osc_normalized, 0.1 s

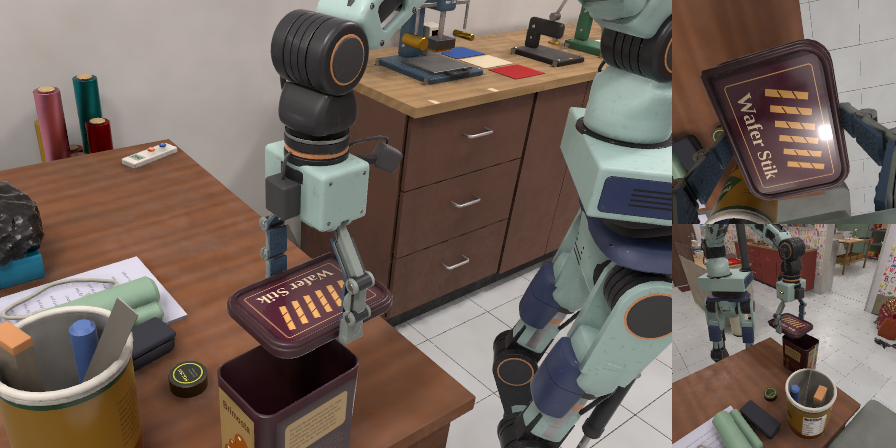R 450 458 986, 0 -1 -100, -76 65 0, 120. Camera 351 1015 1409, 12 -86 -49, -99 -16 5

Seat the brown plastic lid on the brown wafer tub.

[0.018, 0.054, -0.030, 0.005, 0.013, 0.020, -0.61]
